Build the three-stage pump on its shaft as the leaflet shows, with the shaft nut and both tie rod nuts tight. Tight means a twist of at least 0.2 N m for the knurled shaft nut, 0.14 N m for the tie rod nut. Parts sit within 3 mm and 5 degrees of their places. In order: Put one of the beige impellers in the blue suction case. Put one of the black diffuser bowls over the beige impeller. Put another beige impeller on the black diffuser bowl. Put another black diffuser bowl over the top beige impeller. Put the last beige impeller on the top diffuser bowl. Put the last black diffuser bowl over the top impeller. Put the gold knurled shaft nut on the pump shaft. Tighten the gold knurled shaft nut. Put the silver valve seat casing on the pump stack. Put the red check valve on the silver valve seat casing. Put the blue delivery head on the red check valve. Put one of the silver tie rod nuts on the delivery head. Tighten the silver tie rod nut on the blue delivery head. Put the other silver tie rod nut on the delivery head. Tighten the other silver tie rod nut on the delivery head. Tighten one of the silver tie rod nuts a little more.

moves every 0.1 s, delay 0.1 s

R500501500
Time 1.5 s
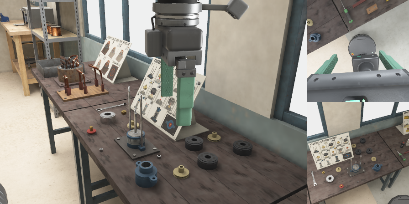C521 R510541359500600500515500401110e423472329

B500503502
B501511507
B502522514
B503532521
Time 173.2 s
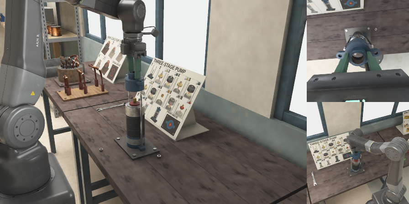C521 R484574509500600500550500414046e427476446

hold
R500501497500499500500
R500504496
R500507497
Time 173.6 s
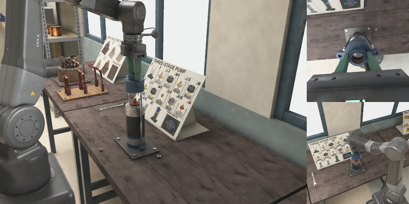C521 R484575509500600500551500414046e427476447

R500509498
R500510499
R500510498
R500508498
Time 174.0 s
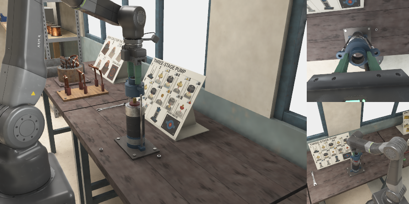C521 R484580509500600500551500414046e428477448

R500505498
R500502499
R500501499
hold
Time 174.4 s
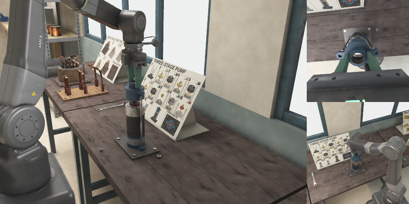C521 R484582509500600500551500414046e429477449

hold
hold
R499500498
R499501498
R500501498
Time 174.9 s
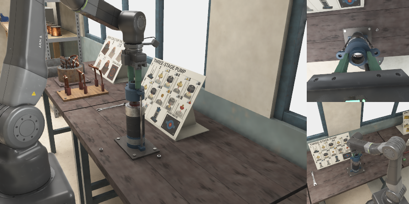C521 R484583509500600500551500414046e429477450

R500502498
R500502498
R500503498
R499504498
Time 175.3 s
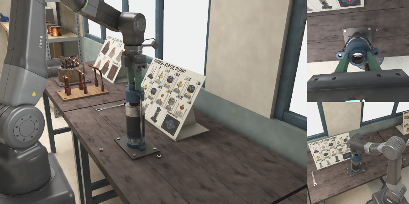C521 R484584509500600500551500414046e429478450

R499505498
R500505498
R500505498
R500505498
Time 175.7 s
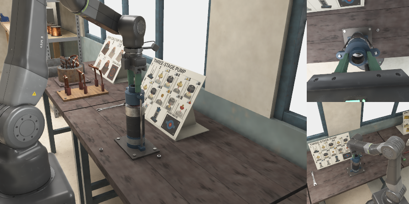C521 R484587509500600500551500414046e430478451

R500504498
R500503499
R500504499
R500505498
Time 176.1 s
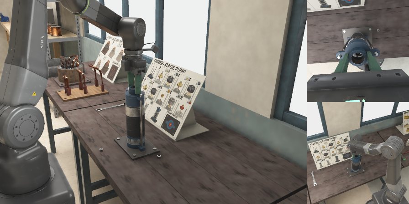C521 R484588509500600500551500414046e430478452

R500506498
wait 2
R500504498
R500502498
R500500499
R500499499
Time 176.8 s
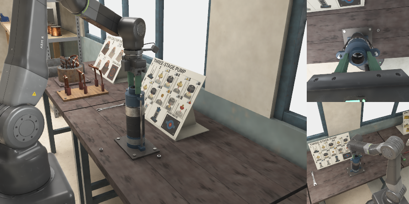C521 R484588509500600500551500414046e430478452

R500498499
hold
R500498499
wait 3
R500499499
hold
R500500498
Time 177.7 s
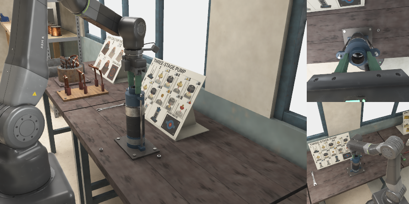C521 R484588509500600500551500414046e430478452

R500501498
R500501499
R499501499
R499501498
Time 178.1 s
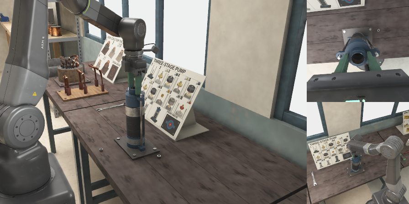C521 R484589509500600500551500414046e430478452

R500501498
hold
R500500498
hold
hold
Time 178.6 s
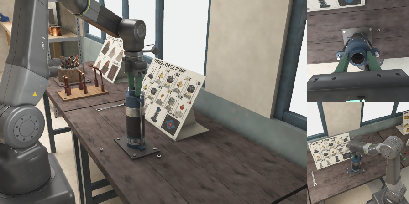C521 R484590509500600500551500414046e431479453

R500501499500500500515
R500501499500500500508
hold
hold
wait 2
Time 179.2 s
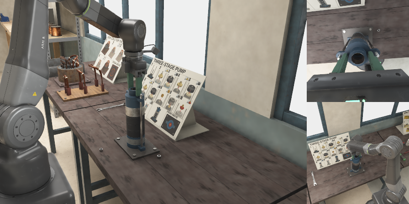C521 R484590509500600500551500414054e431479453

R500501498
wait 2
R500491498
R499482498500499500500
R495478497500496500500
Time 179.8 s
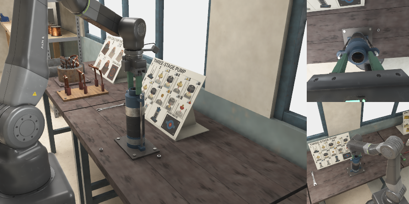C521 R484586509500600500552500414054e430478451

R489479496500493500500
R482487494500488500500
R477497492500484500472
R475502491500482500500
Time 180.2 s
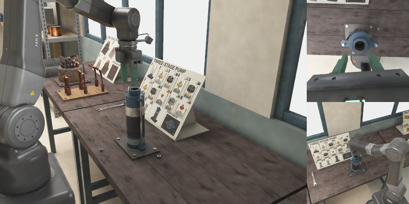C521 R476580507500600500566500425054e424475445

R474503491500482500500
R474503490500482501500
R475503490500482501500
R476505491500482500500
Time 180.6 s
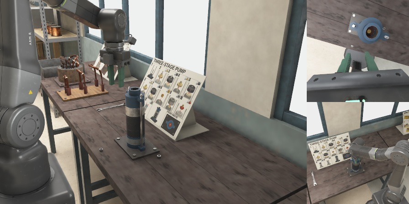C521 R465581503500600500584500446026e418473438

R477507492500482500500
R479510493500483501500
R482513494500483501500
R486518495500482500500
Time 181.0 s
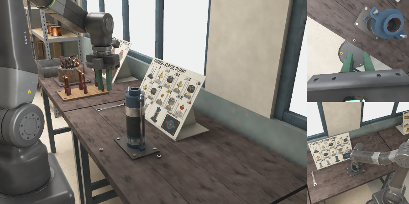C521 R455585501500600500596500471026e415473435

R489523495500482500500
R493528496500482501500
R496533497500482501500
R497536498501482500500
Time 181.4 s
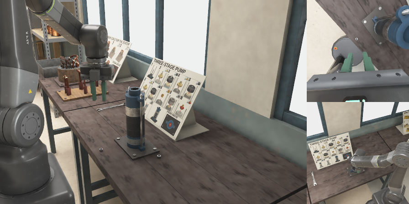C521 R451597499500600499600500499026e417474441

R497538498501483500500
R498542498500484500500
R498547499500487500500
R499550499500492500500
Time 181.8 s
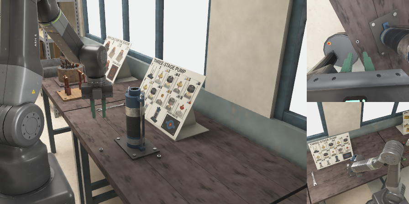C521 R450616499500600500597500523026e422479458

R500550498500496500500
R500543499
R500535499501500500500
R500526498
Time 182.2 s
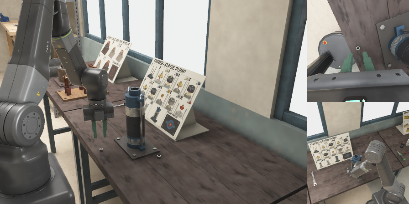C521 R450635499500600500596500526026e428489477

R501519498
R500510499
R500503499
hold
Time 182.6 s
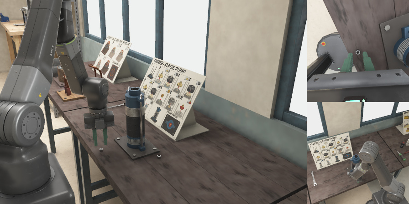C521 R450640499500600500597500526026e429493482

hold
R501505499500500500496
R501509499
R500513499500501500500
R500515499500501500506
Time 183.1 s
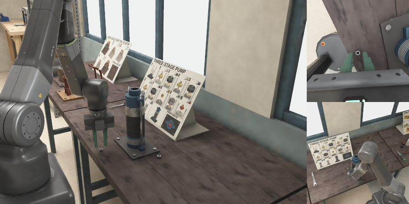C521 R450643499500600500597500526026e430495485

R500513499500501500515
R500510499
R500505499501500500500
R501502499501500500496
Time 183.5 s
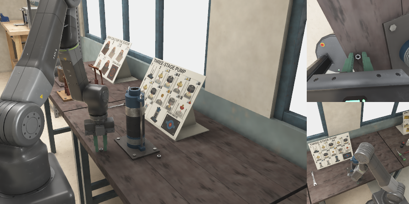C521 R450648499500600500597500525036e431499489

hold
R500501498500500500463
hold
hold
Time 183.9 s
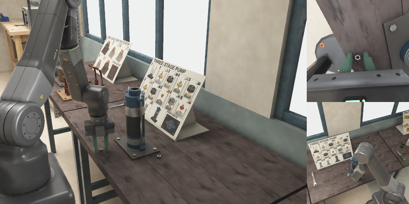C521 R450648499500600500597500525012e431499489

hold
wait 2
R500492499500498500500
R500482499500496500500
R501473498500495500500
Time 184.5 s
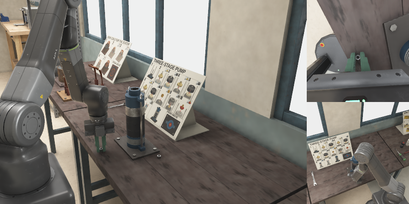C521 R450645499500600500596500527012e430495485

R501466498500493500500
R500460499500492500500
R500456500500491500500
R501454501500488500500
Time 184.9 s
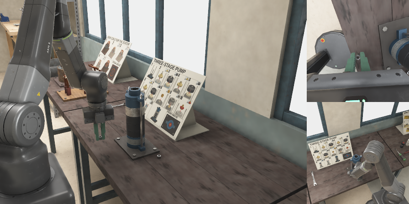C521 R450629499500600500593500537012e425483468

R502456501500486501500
R503460502500484501500
R505465503500482500500
R506470503499482500500
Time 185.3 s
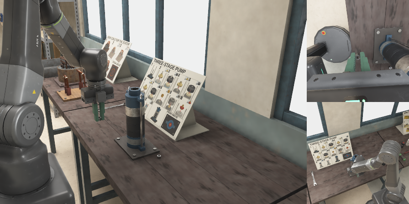C521 R451609500500600501582500557012e420476450

R506474502499482500500
R506477503500482500500
R506478504501483500500
R506480504500483500500
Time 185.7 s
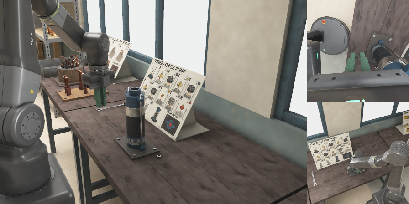C521 R453598502500600500563500578012e418474443

R506480503500482500500
R506481504500482500500
R507482504500482500500
R508484505500482500500
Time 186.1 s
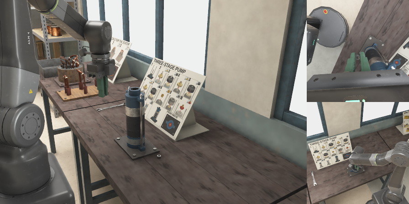C521 R456588504500600500539500592012e417473439

R508486505500482500500
R509488505500483500500
R510489506500483500500
R511492507500482500500
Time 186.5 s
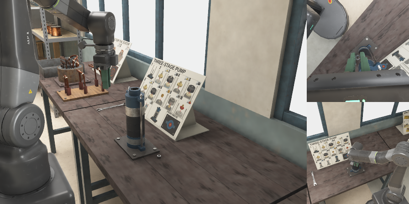C521 R459582507500600500513500599012e417474439

R512494507500482500500
R513495507500482500500
R513496508501483500500
R513498508501483500500
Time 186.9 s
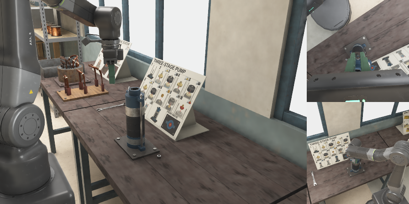C521 R464579511500600500484500599012e420474443

R514498508500482500500
R515499508500482500500
R515500508500482500500
R515500508500482499500
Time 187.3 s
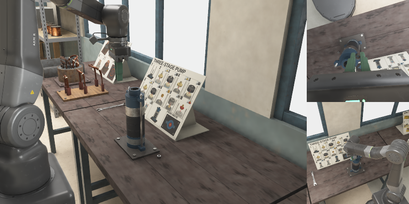C521 R471578515500600500458500591012e423476448

R514500508500483499500
R512500507500485500500
R510502505501488500500
R506506503501492500500
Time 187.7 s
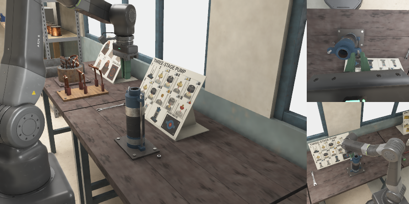C521 R476578519500600499437500578012e426477452

R503508501500496500500
R502507500500498500500
hold
R500500498
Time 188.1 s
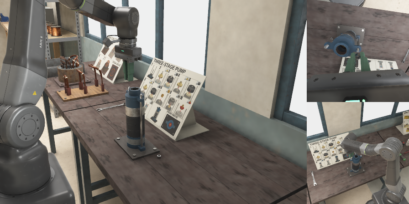C521 R478580520500600500432500573012e427478454

hold
hold
hold
R499504499
R499507499
